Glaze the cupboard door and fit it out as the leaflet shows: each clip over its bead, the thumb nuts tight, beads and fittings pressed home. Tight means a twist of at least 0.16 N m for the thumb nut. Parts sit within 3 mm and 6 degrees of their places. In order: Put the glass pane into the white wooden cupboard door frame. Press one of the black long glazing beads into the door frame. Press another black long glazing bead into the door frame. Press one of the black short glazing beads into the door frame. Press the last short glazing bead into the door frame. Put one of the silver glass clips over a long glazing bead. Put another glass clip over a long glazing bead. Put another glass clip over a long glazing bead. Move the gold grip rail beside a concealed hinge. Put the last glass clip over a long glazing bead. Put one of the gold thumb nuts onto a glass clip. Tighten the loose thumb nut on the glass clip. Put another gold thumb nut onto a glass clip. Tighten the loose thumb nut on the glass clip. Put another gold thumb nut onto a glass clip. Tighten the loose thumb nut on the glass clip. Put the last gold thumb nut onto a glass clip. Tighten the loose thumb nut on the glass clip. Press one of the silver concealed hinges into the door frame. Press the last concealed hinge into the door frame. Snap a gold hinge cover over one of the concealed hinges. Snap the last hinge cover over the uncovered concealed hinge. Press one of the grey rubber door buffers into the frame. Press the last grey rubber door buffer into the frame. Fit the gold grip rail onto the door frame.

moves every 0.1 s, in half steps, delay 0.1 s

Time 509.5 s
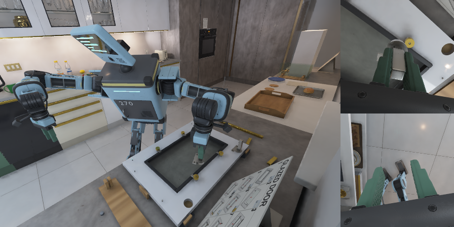C527 R342613412500600500411500545040e300551477 L524613369499600501458500409017e563579432

L449506409498530500500
L451508409498530500500
L458506419498528500500
L465504432498526500500
L479502455498520500500
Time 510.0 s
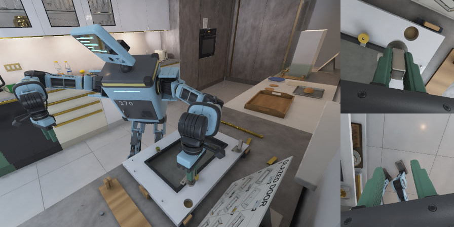C527 R342613412500600500411500545040e300551477 L512615345500600501435500424017e542579413

L492504478498514498500
L501504492498508500500
L502502498500504500500
hold
L500500500
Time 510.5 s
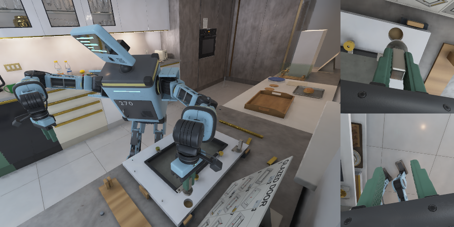C527 R342613412500600500410500545040e300551477 L509615339500600500426500433017e535578409

hold
hold
hold
L500522500
L500546500
L502564502
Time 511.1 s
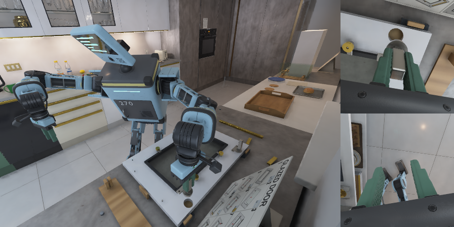C527 R342613412500600500411500545040e300551477 L509619339500600500426500433017e535578409

L502566502
L502552500
L500528498
hold
hold
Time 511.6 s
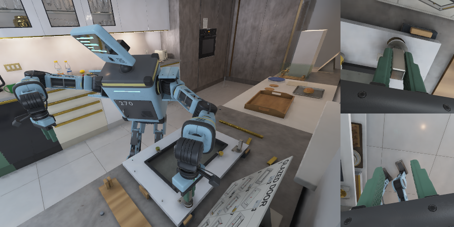C527 R342613412500600500411500545040e300551477 L509631339500600500426500433017e536585411

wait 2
L502500500
L502502500
L502506502
L502506500
L500506500
L500506498
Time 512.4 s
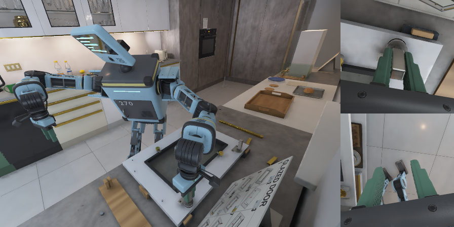C527 R342613412500600500411500545040e300551477 L510632339500600500426500433017e536585411

L500508500
L500508500
L500510500
L500508500
L500506500
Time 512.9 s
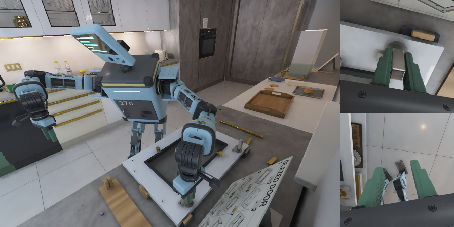C527 R342613412500600500410500545040e300551477 L510635339500600500426500433017e536586411

L498508500
L498510500
L500500500
hold
hold
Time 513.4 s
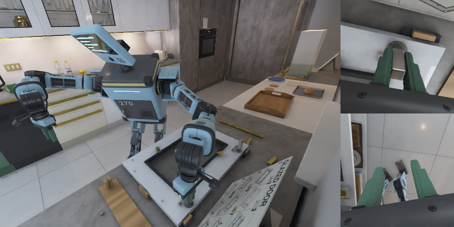C527 R342613412500600500410500545040e300551477 L510635339500600500426500433017e536586411

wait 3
L500504500
L500508500
L502512498
L502518498
L502522498
L502524498
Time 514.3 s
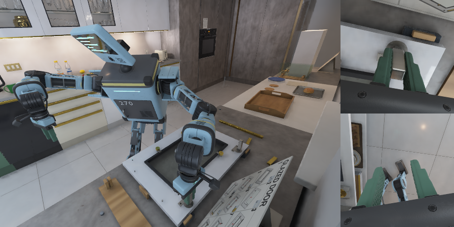C527 R342613413500600500411500545040e300551477 L510635339500600500426500433017e536586411

L502526498
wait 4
L502518498
L502512498
L502506498
L502502500
hold
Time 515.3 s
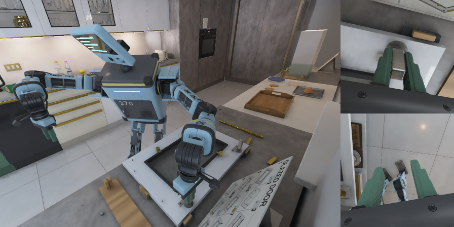C527 R342613413500600500410500545040e300551477 L510635339500600500426500433017e536586411

L500502498500500500528
hold
L500502500
hold
hold
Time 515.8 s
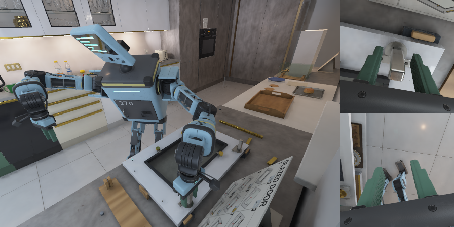C527 R342613412500600500411500545040e300551477 L510635339500600500426500433045e536586411

hold
L500474498
L502448500500500500540
L515430519500500500540
L535430542500498500534
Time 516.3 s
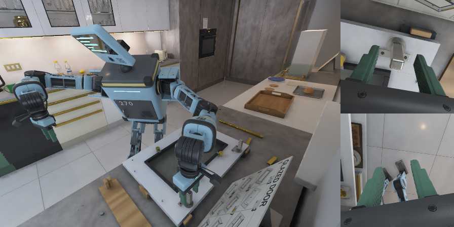C527 R342613412500600500411500545040e300551477 L510628339500600500426500433061e536584411

L556448558
L567470569
L574488577502498500500
L576494577
L575498575502498502500
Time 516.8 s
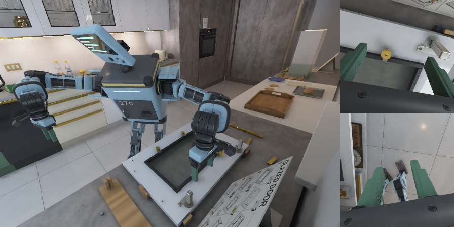C527 R342613412500600500410500545040e300551477 L526618356500600499427500432088e555581423

L577498575502496502500
L575496573
L575496573502498500500
L571494575500498500500
L571494575500496500500
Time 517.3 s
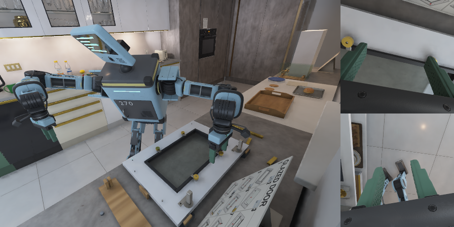C527 R342613412500600500411500545040e300551477 L546617376500600500429500430088e572577445

L573494573
L575496573502498500500
L577498573502498500500
L577500573500496500500e512464587
L577504571e508470584
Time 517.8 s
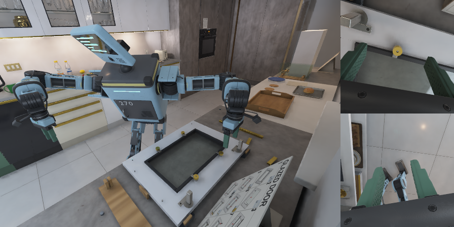C527 R342613412500600500411500545040e300551477 L566616396500600500430500428088e580567470

L577508567500498500500
L579510563500496500500
L579516563502496500500
L579512563502496500500
L577512563
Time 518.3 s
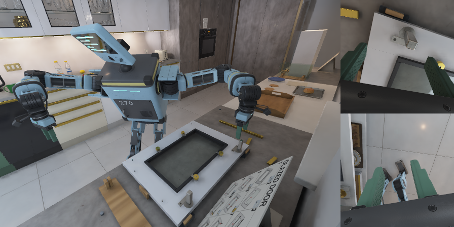C527 R342613412500600500411500545040e300550477 L587618414500600500433500426088e580559489

L579514565500496500500e491494547
L579522567e493500543
L572538559500498500500e494504530
L562556550500498500500e497506518
L538566533
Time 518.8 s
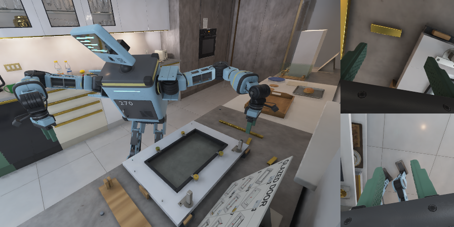C527 R342613413500600500411500545040e300551477 L607626431499600500435500424088e579558501

L519562515500498498500
L506556504
L502542500
L500526498
L500514498
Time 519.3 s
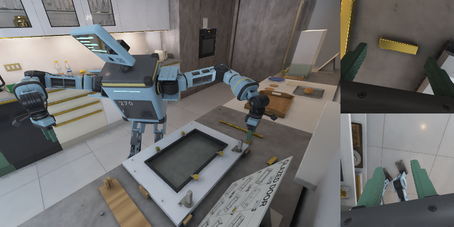C527 R342613412500600500411500545040e300551477 L611640434500600500435500424088e579560500

hold
hold
L498500498
hold
L500500500
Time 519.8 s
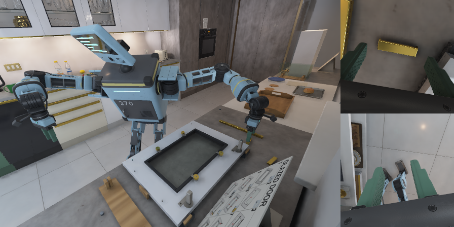C527 R342613412500600500411500545040e300551477 L611641434500600500435500424088e579560499

hold
L500502500
L500508500
L498516498
L498522498
L498526500500498500500e502512496
L498528500
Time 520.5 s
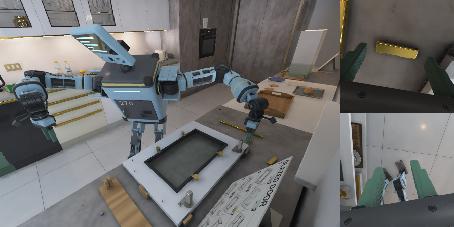C527 R342613412500600500410500545040e300551477 L611644433500600500435500424088e580561498

L498528498
L500520498
L500512500
L500504500
hold
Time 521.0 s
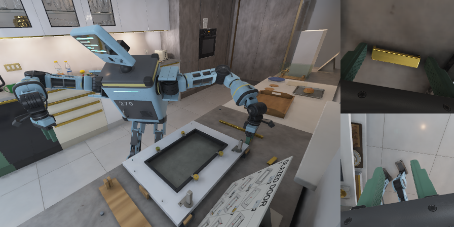C527 R342613412500600500410500545040e300551477 L611650433500600500436500423088e580563496

hold
L500500500500500500492
hold
hold
L500500500500500500492
hold
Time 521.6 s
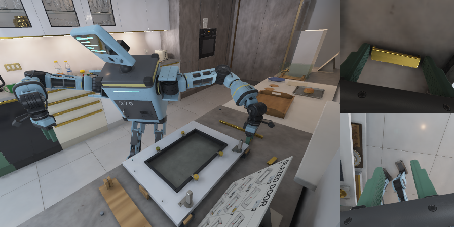C527 R342613412500600500411500545040e300551477 L611651433500600500436500423080e580563496

L500500500500500500492
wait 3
L500500500500500500492
hold
hold
L498474504
L494446506
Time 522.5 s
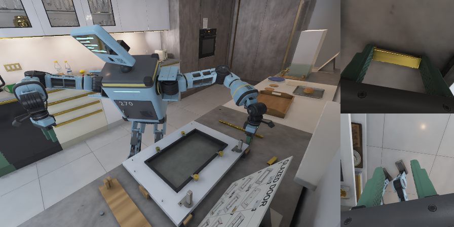C527 R342613412500600500410500545040e300551477 L611651433500600500436500423069e580563496

L491422513
L489410511e490480535
L484406505e490484531
L478408498e491482521
L459424483
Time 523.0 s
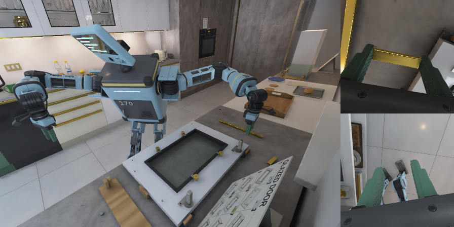C527 R342613412500600500410500545040e300551477 L608630435500600500436500423069e578557504

L439440464500502502500
L426468451
L420484442500504500500
L418492440500504500500e511510459
L418492444500504500500e511516455
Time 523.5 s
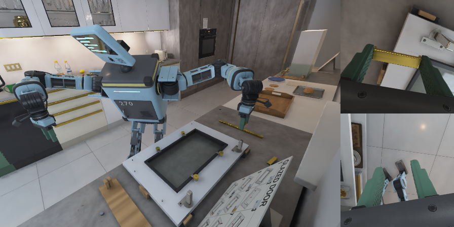C527 R342613412500600500411500545040e300551477 L592616425500600500435500424069e578554501

L420494446
L422496445500504502500
L426496441
L426498439500502500500
L425500435500504500500
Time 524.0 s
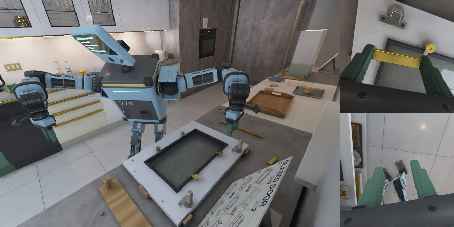C527 R342613412500600500411500545040e300551477 L571615410500600500432500426069e580559487

L429500435
L429500431
L429498429498502500500
L427502429500504500500
L429504431500504500500e469542408
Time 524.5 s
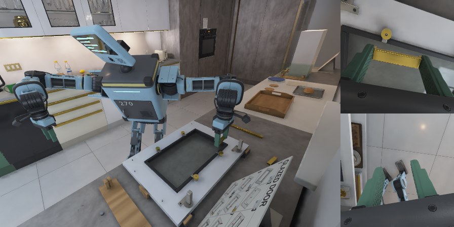C527 R342613412500600500411500545040e300551477 L551614392500600500431500428069e579570463

L427504431
L427502433498502500500
L425504433500504500500
L427502433
L427504431498502498500
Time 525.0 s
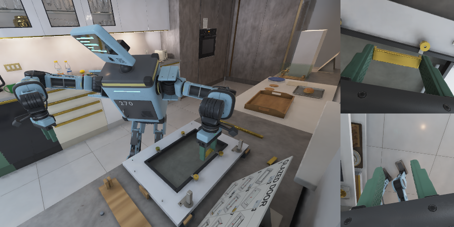C527 R342613412500600500410500545040e300551477 L531615373499600501429500430069e567580439

L429504431498504500500
L431504433e435496434
L435508434500502500500e436486442
L441522434498502498500e434492449
L449538437
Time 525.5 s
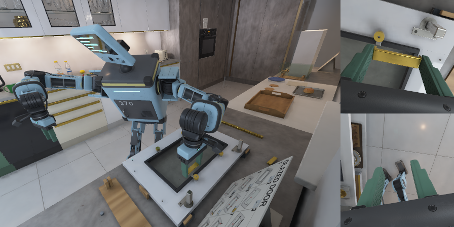C527 R342613412500600500410500545040e300551477 L513616355499600501427500432069e550581419

L471552452498502500500
L490558471
L503552484
L505538492
L504524494
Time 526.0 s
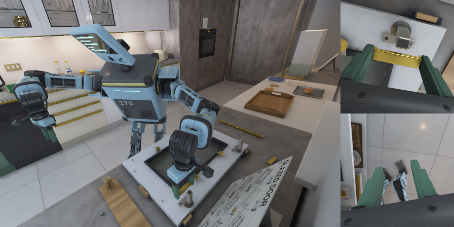C527 R342613412500600500410500545040e300550477 L506629344500600500426500433069e539585413

L502516496
hold
hold
hold
L502502500
L500506500
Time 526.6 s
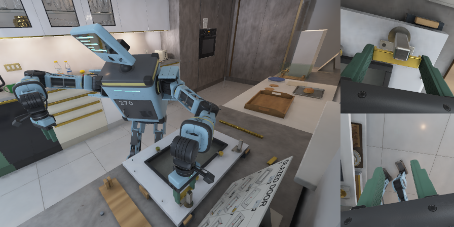C527 R342613412500600500411500545040e300550477 L506633343500600500426500433069e538586413

L500510500
L500512500
L500512500
L498512500
L498510500
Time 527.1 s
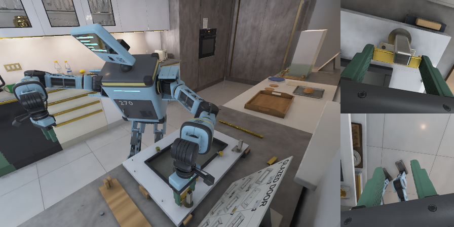C527 R342613412500600500411500545040e300550477 L506635343500600500426500433069e538587413

L500510500
L500512500
L500512502
L500512500
L500508500
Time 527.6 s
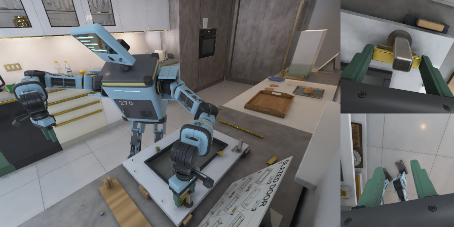C527 R342613412500600500411500545040e300550477 L506638343500600500426500433069e538588413

L500508500
L500506498
L502508498
L500506500
L500506500
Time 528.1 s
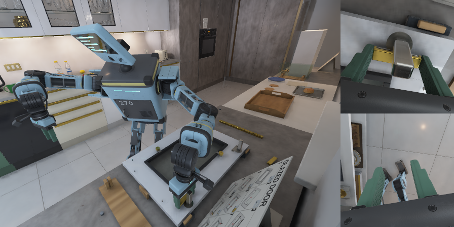C527 R342613412500600500410500545040e300550477 L506640343500600500426500433069e538589413

L500508500
L500500500
hold
hold
hold
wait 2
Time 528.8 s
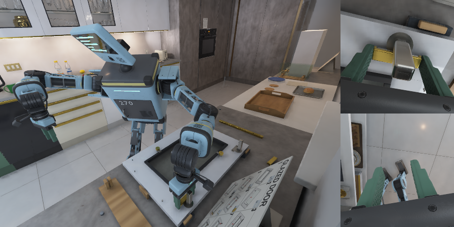C527 R342613412500600500410500545040e300550477 L506641343500600500426500433069e538589413

hold
L500504500
L500508500
L500512500
L500516500
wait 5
L500512500
L500508500
L500506500
L500504500500500500519
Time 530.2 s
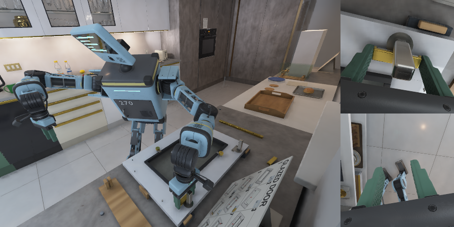C527 R342613413500600500410500545040e300550477 L506641343500600500426500433069e538589413

hold
hold
hold
hold
hold
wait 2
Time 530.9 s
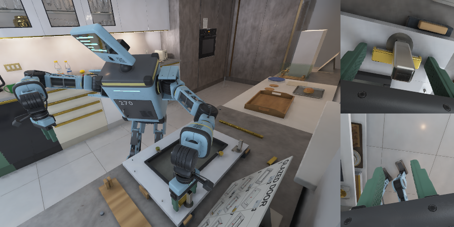C527 R342613412500600500411500545040e300550477 L506641343500600500426500433088e538589413

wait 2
L500476502
L498450504
L500424506
L505412510
L523416520
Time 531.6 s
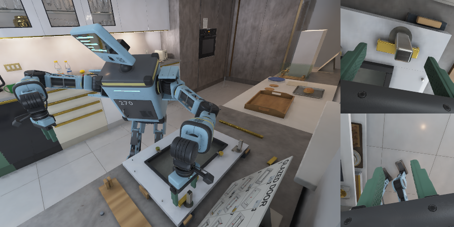C527 R342613412500600500411500545040e300550477 L506632344500600500426500433088e539586413

L543432535500500498500
L562454548498500498500
L570476553498500498500
L576490557498500498500
L578492557498500498500
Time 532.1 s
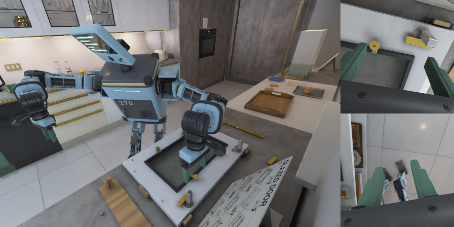C527 R342613412500600500410500545040e300550477 L518616354501600498426500433088e552580421

L580494556498500496500
L582494556
L580496556498500498500
L580496558498500498500
L578498559498500496500
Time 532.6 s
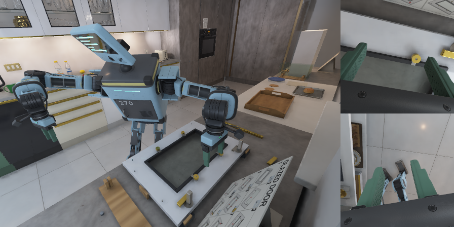C527 R342613412500600500411500545040e300550477 L540614369504600495426499433088e569577440

L578496557
L578496555498500498500
L580496554498500498500
L584498550498502496500
L587502546496502496500
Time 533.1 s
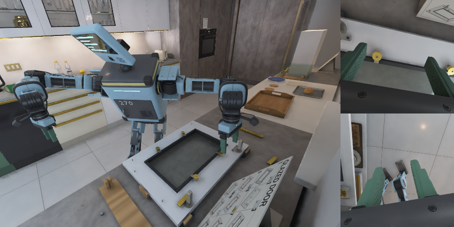C527 R342613412500600500411500545040e300550477 L561613384506600493426500433088e578570462

L589506540496502496500
L591512536496504494500e506482558
L592514526494508494500e503490548
L592514520492510495500
L595518515492510495500
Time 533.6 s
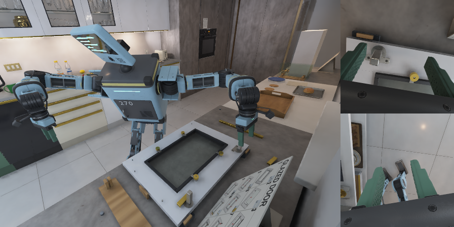C527 R342613412500600500411500545040e300551477 L585616394510599488423500436088e581564478

L597522511494508494500
L597528509493508492500
L591536506491510493500
L582550500494508494500
L568560495496506496500
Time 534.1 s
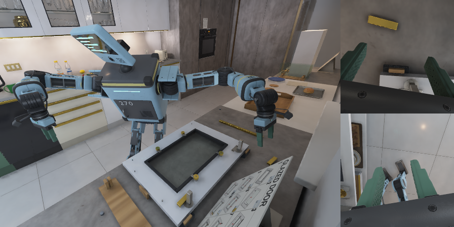C527 R342613412500600500410500545040e300551477 L611622398513597480418500443088e581562482

L547566489
L527564484498502498500
L513552485498500498500
L507536491
L504522496
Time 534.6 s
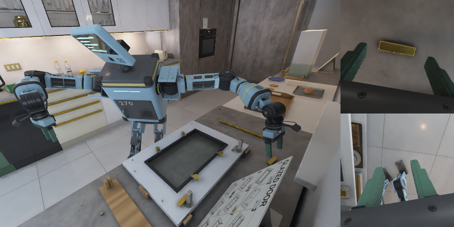C527 R342613412500600500411500545040e300551477 L622638395514596477416500446088e581567475

L500514496
hold
hold
hold
L500506500
L500516500
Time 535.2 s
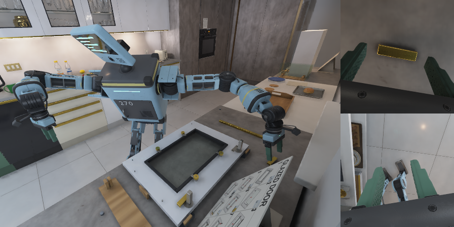C527 R342613412500600500411500545040e300551477 L623642394515596477416500446088e581568473

L498522498
L498526496
L500528496
L500526496
L498518498
